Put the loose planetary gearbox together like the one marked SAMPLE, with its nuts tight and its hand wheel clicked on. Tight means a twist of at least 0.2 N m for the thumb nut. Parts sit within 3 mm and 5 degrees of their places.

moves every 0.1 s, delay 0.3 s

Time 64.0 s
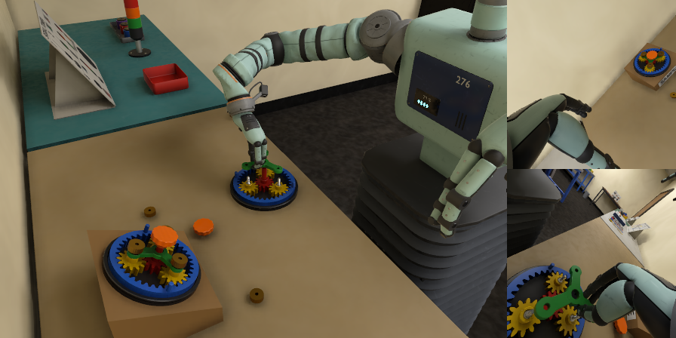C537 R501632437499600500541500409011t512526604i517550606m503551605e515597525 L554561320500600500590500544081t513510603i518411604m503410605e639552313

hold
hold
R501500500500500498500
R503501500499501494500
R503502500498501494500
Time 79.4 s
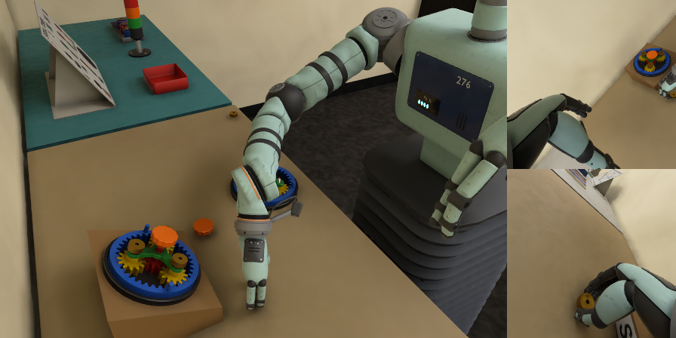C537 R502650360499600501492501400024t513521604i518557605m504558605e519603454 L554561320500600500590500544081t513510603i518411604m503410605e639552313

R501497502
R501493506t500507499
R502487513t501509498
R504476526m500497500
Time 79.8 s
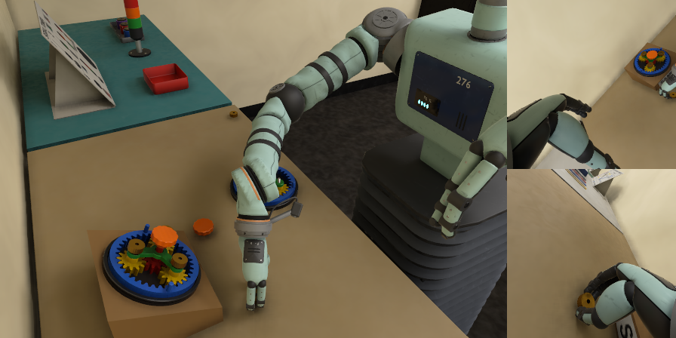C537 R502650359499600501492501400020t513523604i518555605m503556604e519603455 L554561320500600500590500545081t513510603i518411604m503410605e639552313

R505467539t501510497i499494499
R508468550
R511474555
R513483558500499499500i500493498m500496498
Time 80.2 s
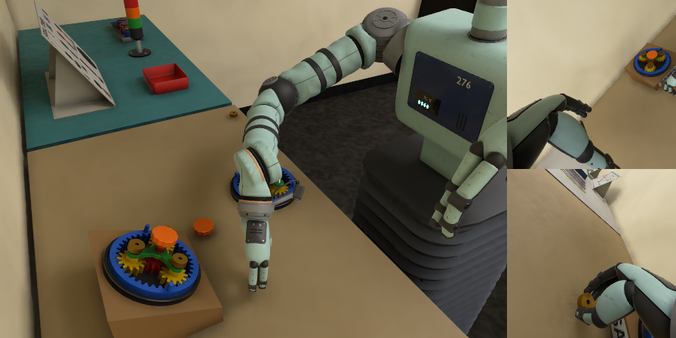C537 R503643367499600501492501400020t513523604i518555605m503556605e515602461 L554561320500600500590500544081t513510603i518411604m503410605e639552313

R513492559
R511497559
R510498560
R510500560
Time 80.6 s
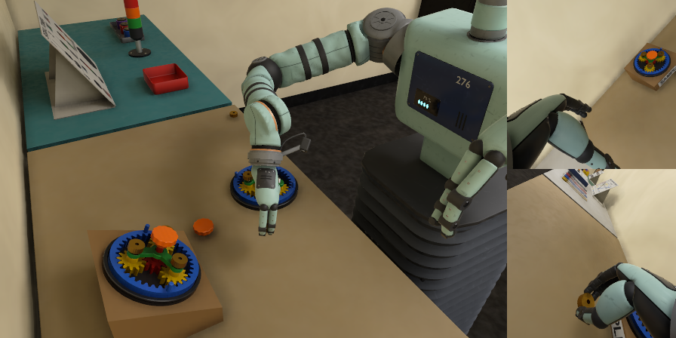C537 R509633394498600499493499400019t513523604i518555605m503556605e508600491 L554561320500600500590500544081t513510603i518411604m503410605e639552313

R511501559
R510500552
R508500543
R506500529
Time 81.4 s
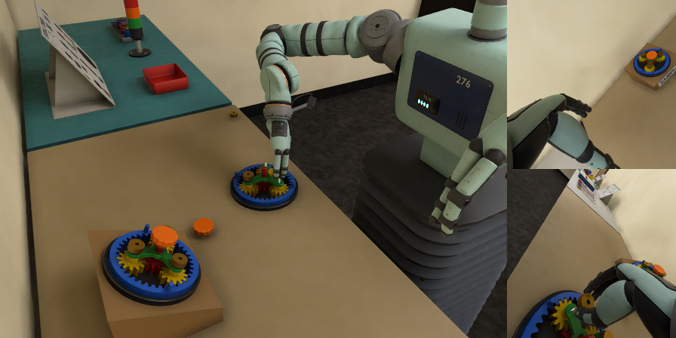C537 R516634433499600500493500400019t513523604i518555605m503556605e517593530 L554561321500600500590500545081t513510603i518411604m503410605e639552313

R501500501
hold
hold
hold
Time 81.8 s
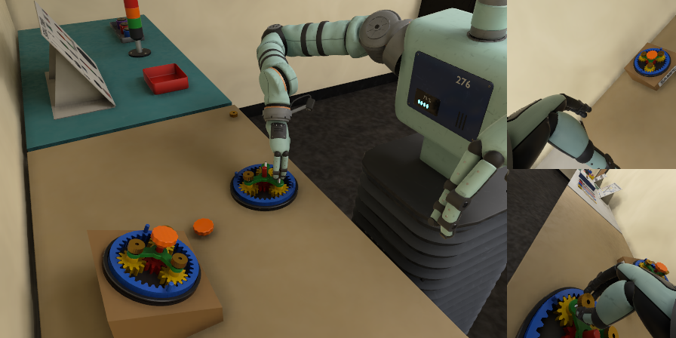C537 R516636434500600500493500400019t513523604i518555605m503556605e517594531 L554561320500600500590500544081t513510603i518411604m503410605e639552313

hold
R500499500
hold
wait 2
R501499500500500502500
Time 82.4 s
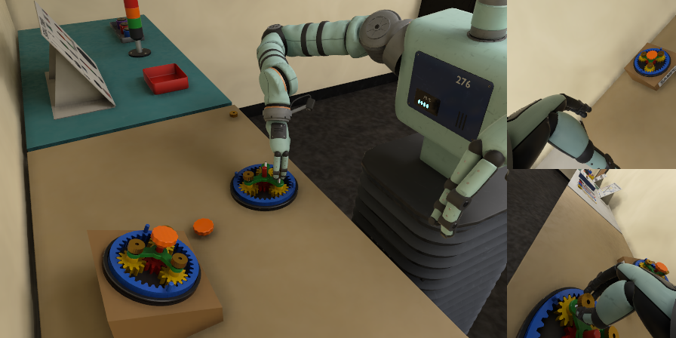C537 R516636434500600500493500400019t513523604i518555605m503556605e517594531 L554561320500600500590500545081t513510603i518411604m503410605e639552313

R502501500500500504500
R502503500499500504500
R501503500
R501502500
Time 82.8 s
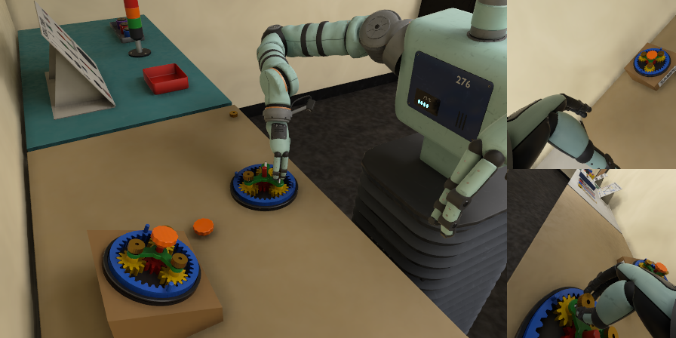C537 R516637433497600500493500400019t513523604i518555605m503556605e517594530 L554561320500600500590500545081t513510603i518411604m503410605e639552313

R501502500
R501503500
R501503500
R501501500
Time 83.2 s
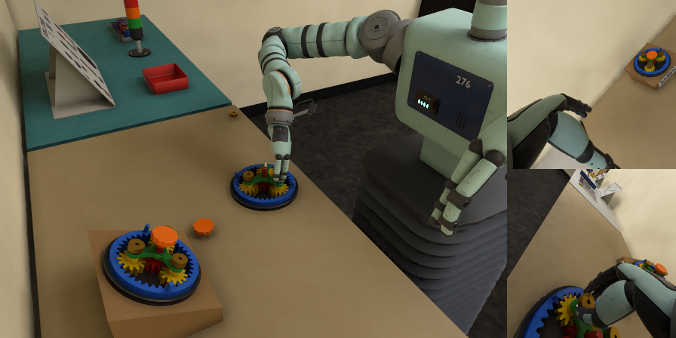C537 R516638433495600500493499400019t513523604i518555605m503555604e518596530 L554561320500600500590500545081t513510603i518411604m503410605e639552313

R501500500
hold
hold
Rt501508498i499496499m500497499
R500498501t500503500i500499500m500499500
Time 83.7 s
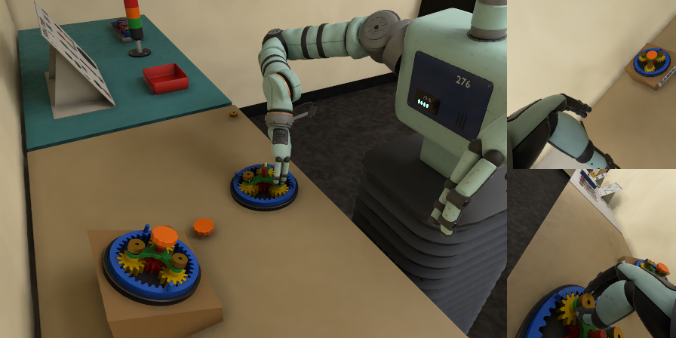C537 R516639433495600499493499400019t513523604i518554605m503555604e518597530 L554561320500600500590500545081t513510603i518411604m503410605e639552313

R501497500t500499500i500501500m500501500
R501496500t500499500i500501500m500501500
R501492500t500498500i500502500m500502500
R502487501t500498500i500503500m500503500e499497499
R501481504500497500500t500495500i500505500m500505500
R498477509501494500500t500498500i500503500m500502500
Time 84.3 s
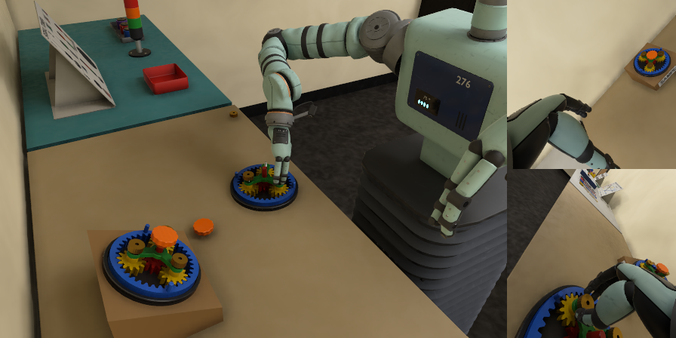C537 R516638433495600500493499400023t513521604i518556605m503556605e518595530 L554561320500600500590500545081t513510603i518411604m503410605e639552313

R493482523501485500500t500494500i500507500m500507500
R487490538501476499500t500494500i500507500m500507500
R483497550501469499500t500494500
R480501556500464499500i500503500
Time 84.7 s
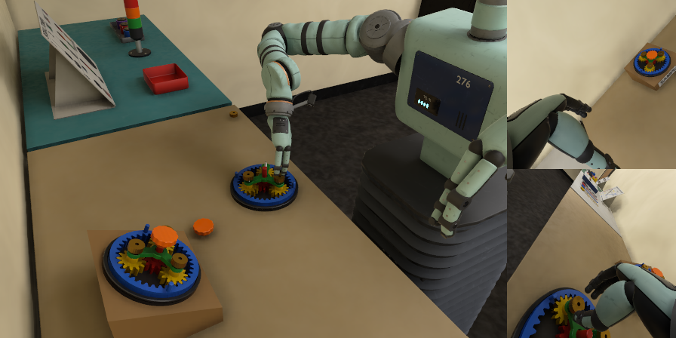C537 R515630436495600500501500400030t512518604i518560605m503560605e519588534 L554561320500600500590500545081t513510603i518411604m503410605e639552313

R479500556500462498500
R479498555501462498500
R480497556502462499500
R482497557503462500500
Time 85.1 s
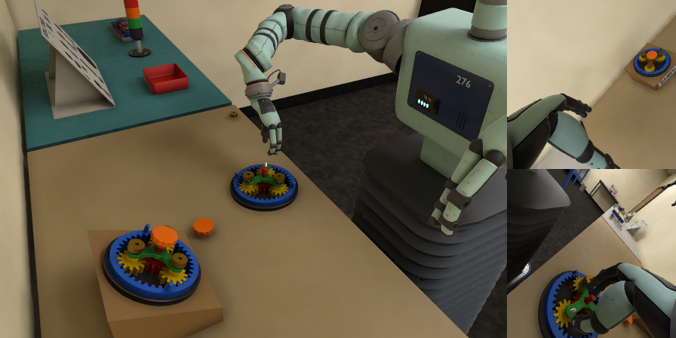C537 R508630457496600498548500412043t512512604i518567605m503567605e526582544 L554561321500600500590500544081t513510603i518411604m503410605e639552313

R485498551503466500500e497489497
R492500531502480500500e497490497
R498500511
hold
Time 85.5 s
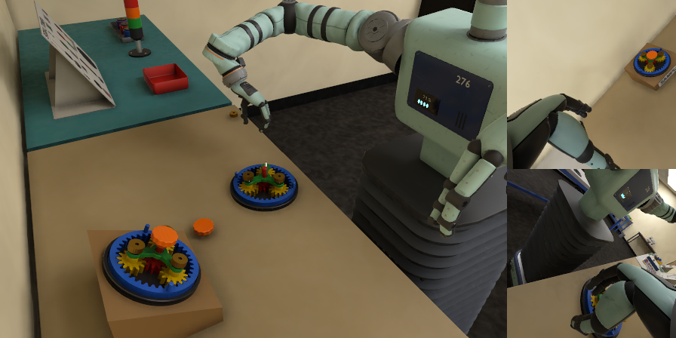C537 R499629482499600498587500451044t512511604i518567605m503567605e526578544 L554561320500600500590500544081t513510603i518411604m503410605e639552313

hold
hold
R502495501 L502496501
R503488502e502494501 L503488501e500491501
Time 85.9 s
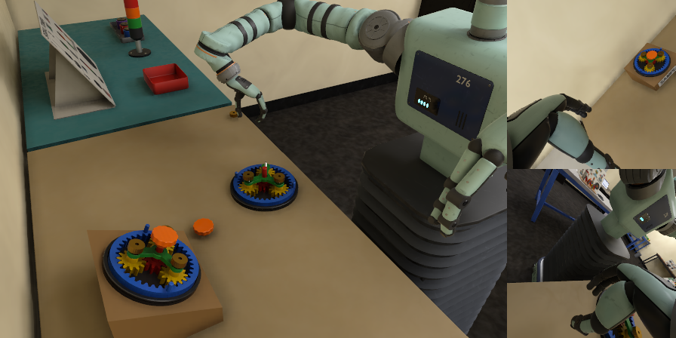C537 R498629487499600499592501462044t512511604i518567605m503567605e526577544 L554561320500600500590500545081t513510603i518411604m503410605e639552313

R502480501500500501500e502488500 L503480501e501481502
R502475501e502483499 L503475502e501476502
R502474501e501482498 L502474501e499476502
R501475500e500482497 L500475499e499477502
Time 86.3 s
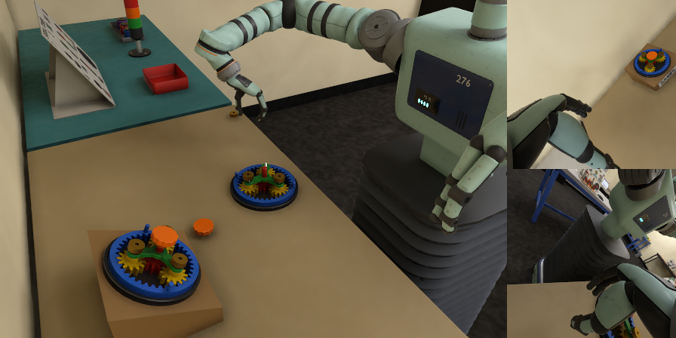C537 R498625487498600499592501462044t512511604i518567605m503567605e527573545 L554558320500600500590500545081t513510603i518411604m503410605e639548314

R500480500e500484497 L499480499e499479502
R500487500e500487497 L499486499e501482501
Re499493497 L500494500e502490500
R501499500500500500500 L501499501e501497500
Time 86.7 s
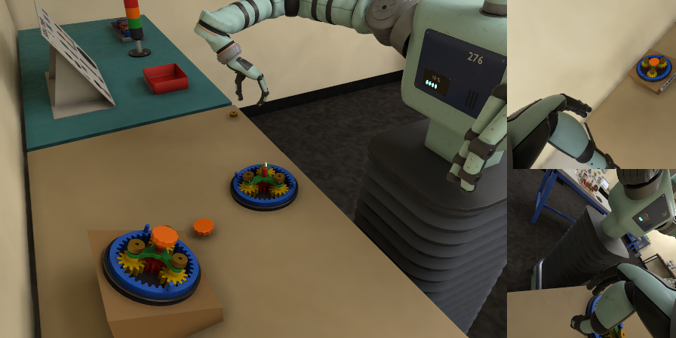C537 R498614487498600499592502461044t512511604i518567605m503567605e527565544 L555547321500600500590500544081t513510603i518411604m503410605e639537315

L501500500
R501497500500500500500
hold
hold
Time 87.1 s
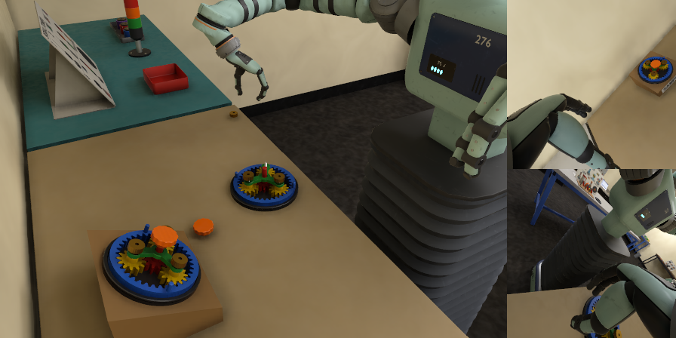C537 R498613487498600499592501462044t512511604i518567605m503567605e527563543 L554545321500600500590500545081t513510603i518411604m503410605e640534315

R500498500500501501500
R498499499500504502500e500505500
R494499498500507502500e501513500
R490499499500511503500e503519501
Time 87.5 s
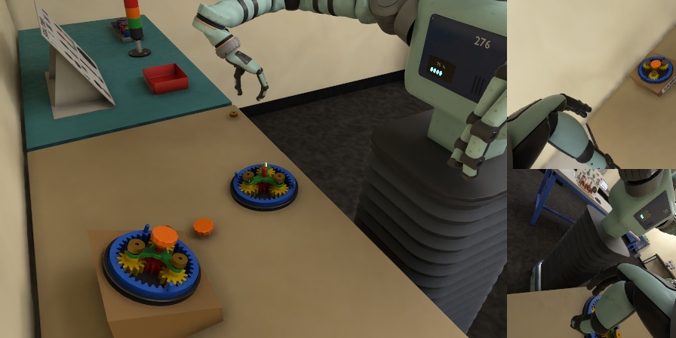C537 R498613487498600499592501461044t512511604i518567605m503567605e527563543 L554545320500600500590500545081t513510603i518411604m503410605e640534315

R487500501499517504500e506522503
R484501506499522504500e510527505
R483500513498527504500e513530506
R483501523498531502500e519531509
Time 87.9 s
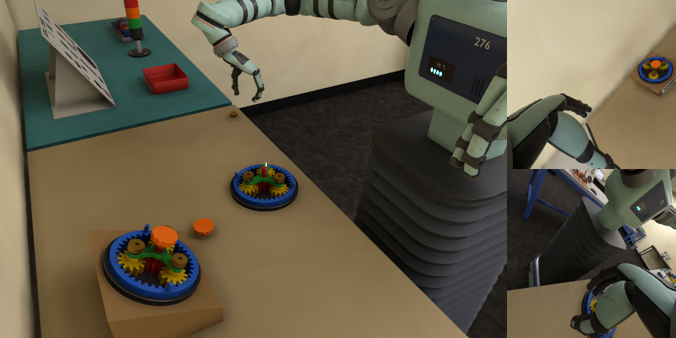C537 R494613486494600500586505449044t512511604i518567605m503567605e529571544 L554545320500600500590500544081t513510603i518411604m503410605e640535315

R484502533498535500500e523531510
R486504542498537499500e526530511
R490505549498538498500e528527511
R495505554499537497500e529522511
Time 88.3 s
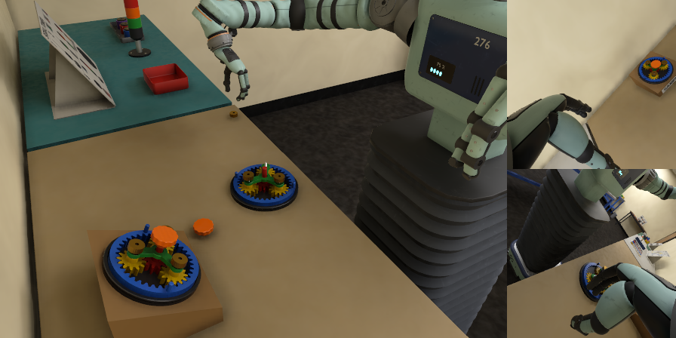C537 R487614492491600500561506421044t512511604i518567605m503567605e534580547 L554545320500600500590500544081t513510603i518411604m503410605e640534315

R500505553499533496500e528517510
R504505546499527496500e523513508
R506503535500520497500e518509506
R505500521501512498500e511504503
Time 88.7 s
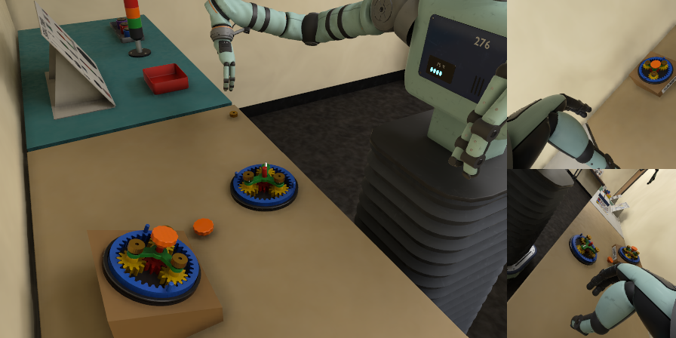C537 R482616513495600501508501400044t512511604i518567605m503567605e547592552 L554545321500600500590500544081t513510603i518411604m503410605e640535315

R502499509
R501499502501501500500
hold
hold
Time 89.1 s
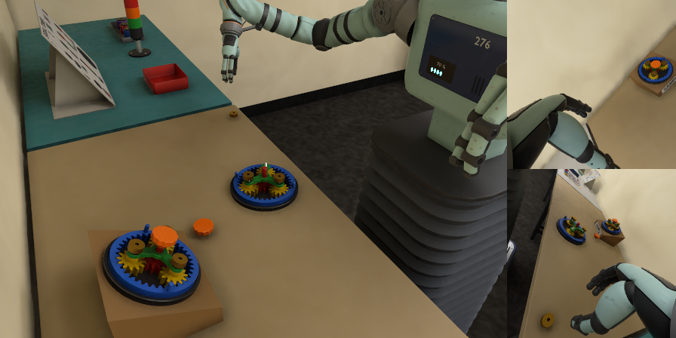C537 R484618530500600500476500403044t512511604i518567605m503567605e555596555 L554545321500600500590500545081t513510603i518411604m503410605e640534315

hold
hold
R501498499
R502498499
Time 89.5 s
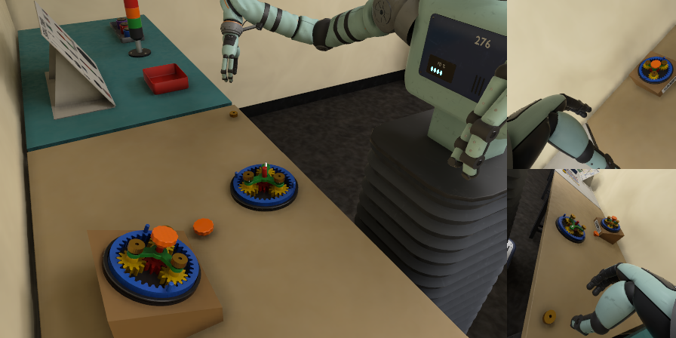C537 R484618530500600501475501403044t512511604i518567605m503567605e556596555 L554545320500600500590500544081t513510603i518411604m503410605e640534315

hold
hold
R501501500
R501507500
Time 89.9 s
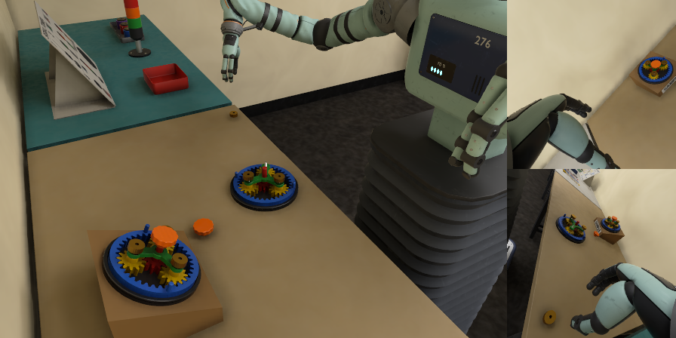C537 R484618530500600501475501403044t512511604i518567605m503567605e556596555 L554545321500600500590500545081t513510603i518411604m503410605e640534315

R502520500
R503532500
R502538501
R501539501e503524484
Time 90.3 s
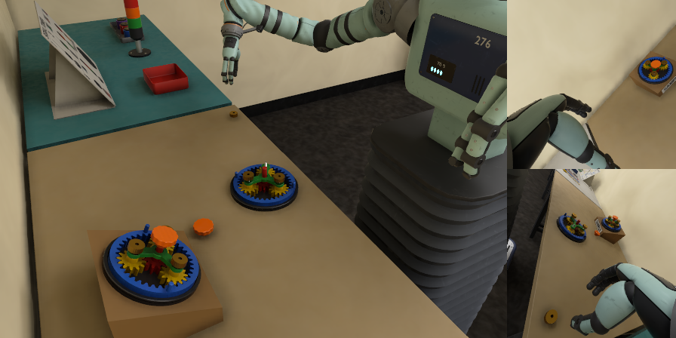C537 R484621530500600501475501403044t512511604i518567605m503567605e556597554 L554545321500600500590500545081t513510603i518411604m503410605e640534315

R501533500
R502524499
R501513499
R501506500
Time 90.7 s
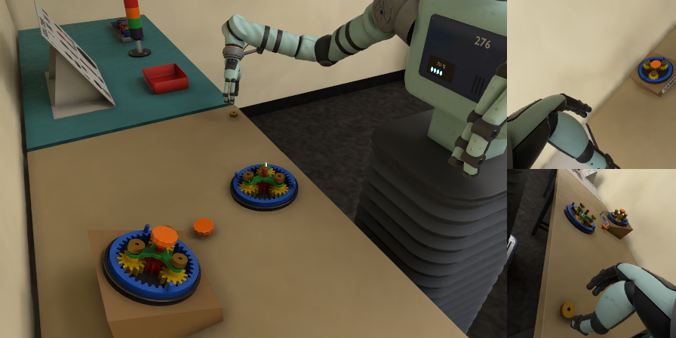C537 R484640530500600500475500403044t512511604i518567605m503567605e558609547 L554545321500600500590500544081t513510603i518411604m503410605e640535315

hold
R501499500
hold
hold
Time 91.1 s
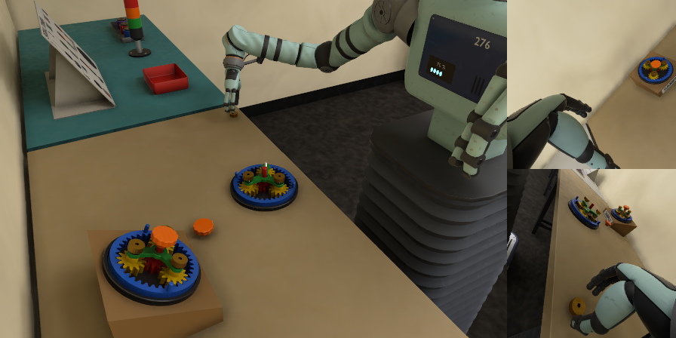C537 R484645530500600501475501403044t512511604i518567605m503567605e558611546 L554545321500600500590500545081t513510603i518411604m503410605e640535315

R501503499
R502507498
R501508498
R500508499t500504500i500498500m501498500
R500506500500500501500t500509500i500492500m501492500
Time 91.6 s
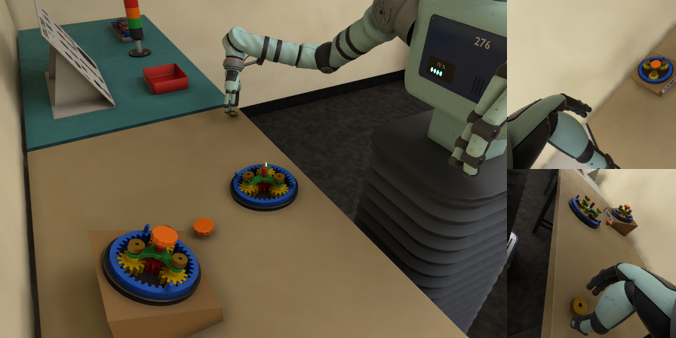C537 R484646530500600501475501403044t512511604i518567605m503567605e558611545 L554545321500600500590500545081t513510603i518411604m503410605e640535315

R501504500t500513500i500488500m500489500
Rt500511500i500489500m500489500
R500499500t500502500i500499500m500501500
R500499500t501506498i500497499m500499499
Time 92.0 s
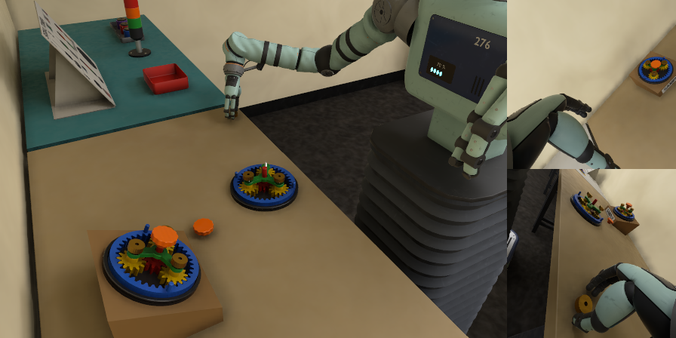C537 R484650529499600501475500403029t512519605i518560605m504561605e559613544 L554545321500600500590500545081t513510603i518411604m503410605e640535315

Rt501510497i500494498m500498499
hold
hold
R502492497500499500500
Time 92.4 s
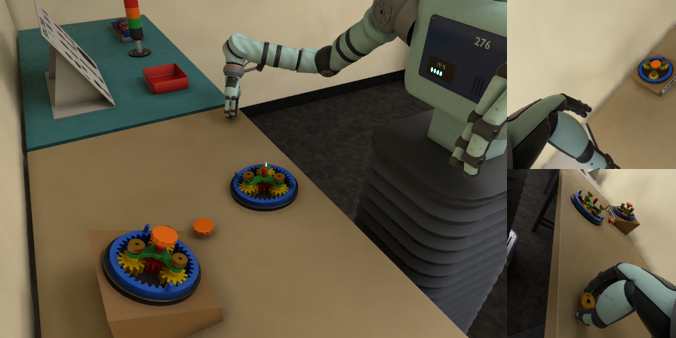C537 R484650529499600501475501403020t513524604i518557605m503557604e558613543 L554545320500600500590500545081t513510603i518411604m503410605e640535315

R504484492500497500500i499493498
R508472479500492500500m500497499
R513462464500487500500e496490507
R515465451499483500500e491492502
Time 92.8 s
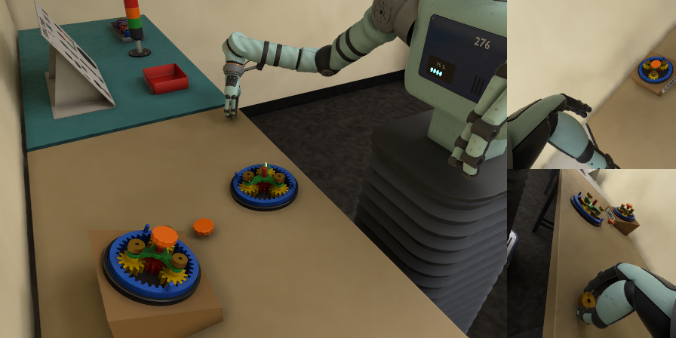C537 R484647528499600501477501403020t513524604i518556605m503557605e559612544 L554545321500600500590500545081t513510603i518411604m503410605e640535315

R516474443499480499500e485494497
R518486439499478499500e483499490
R520495438499478499500e483504484
R522497437499478499500e481505480
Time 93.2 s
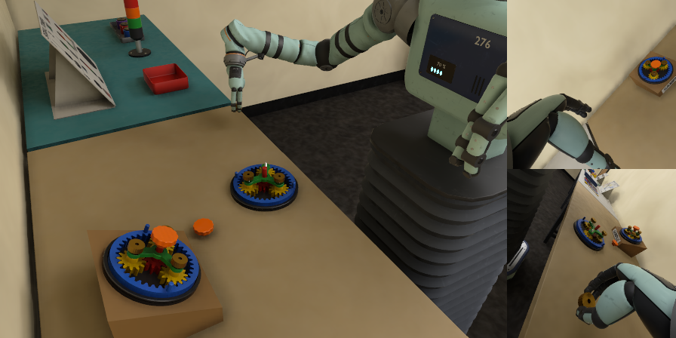C537 R489635511499600501498501400020t513524604i518556605m503557604e557609546 L554545321500600500590500545081t513510603i518411604m503410605e640534315

R523497438499478500500e479505476
R522498438499479500500e477506470
R521499438499479500500e476507465
R518499443499480499500e477505464
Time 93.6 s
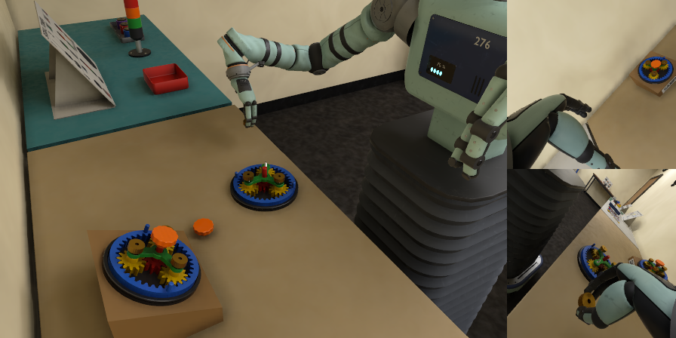C537 R499633480499600501534502406020t513524604i518556605m503557604e547610538 L554545320500600500590500545081t513510603i518411604m503410605e640534315

R515497452499483499500e479502466
R511497466498488500500
R507500480498493500500
R504504491499496500500
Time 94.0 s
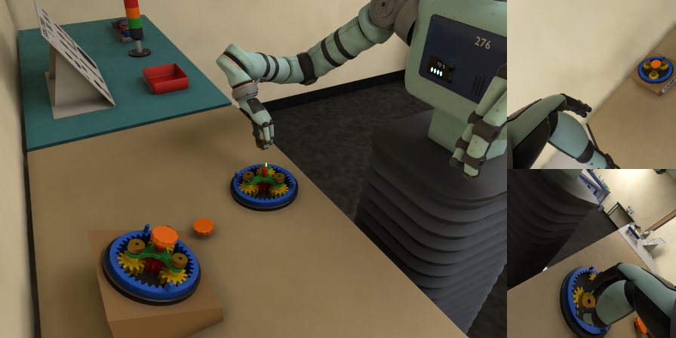C537 R507633455500600501560501420020t513524604i518556605m503557604e537612523 L554545320500600500590500545081t513510603i518411604m503410605e640534315

R502506498
R501504500
hold
R500499501
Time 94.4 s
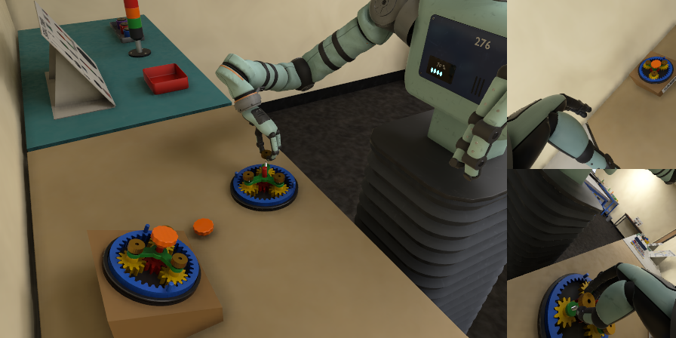C537 R509635449500600500566500425020t513524604i518556605m503557604e535613518 L554545320500600500590500544081t513510603i518411604m503410605e640535315

hold
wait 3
R500499502
hold
hold
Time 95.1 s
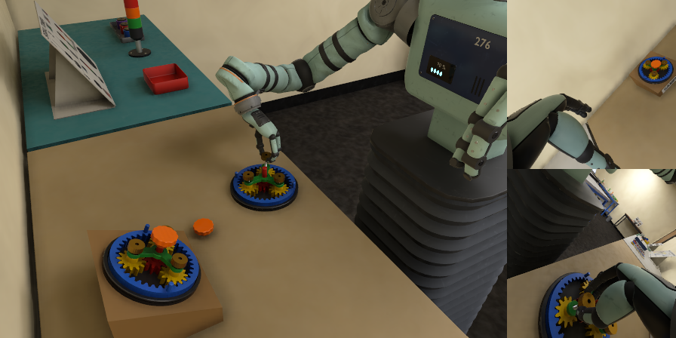C537 R508635449500600500566500425020t513524604i518556605m503557604e536614518 L554545320500600500590500545081t513510603i518411604m503410605e640535315

hold
R501499501
R501501502501500501500
R501503502
R501504502
R501504501
